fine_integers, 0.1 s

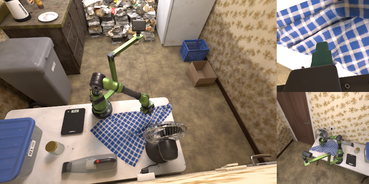R 357 181 863, 21 13 -97, -17 -97 -16, 0. Camera 534 -223 1819, -32 44 -84, 78 62 3
35744,18135,86331,-29655,2843,-3042,0

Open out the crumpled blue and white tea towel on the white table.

34654,12839,86310,-29546,-646,-3971,1500
